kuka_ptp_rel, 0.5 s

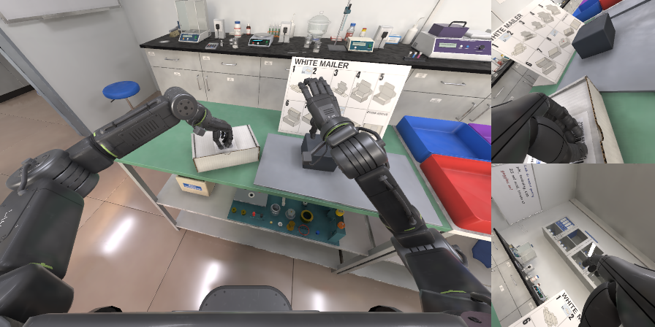R joints 32 40 -23 137 4 -63 29, 540 -169 1027, 83 -1 -56, 54 29 79, 81, tips 13 -31 89, 17 111 90, 3 111 90, -11 111 88, -26 105 69. L joints 75 37 -69 93 84 -66 -3, 560 73 885, -5 -2 -100, -57 82 1, 8, tips 13 -29 105, 17 -50 105, 4 -49 105, -11 -50 102, -23 -52 92. Torso joints 601. Base. Head 0 48. Camera 131 -1 1269, 67 0 -75, 0 -100 0

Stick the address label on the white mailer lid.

R: PTP_REL {A1 -0.11, A2 0.09, A3 0.10, A4 0.29, A5 -0.02, A6 -0.12, A7 0.05}
L: PTP_REL {A1 2.89, A2 1.31, A3 1.98, A4 1.92, A5 0.57, A6 -2.36, A7 3.56}
L: GRIP(21.6)
L: SET_thumb({thumb_x 0.7, thumb_y 5.2, thumb_z -0.3})
L: SET_index({index_x 0.0, index_y -5.2, index_z 0.0})
L: SET_middle({middle_x 0.1, middle_y -6.2, middle_z -1.7})
L: SET_ring({ring_x 0.0, ring_y -4.4, ring_z 0.0})
L: SET_little({little_x -0.1, little_y -4.3, little_z 0.0})
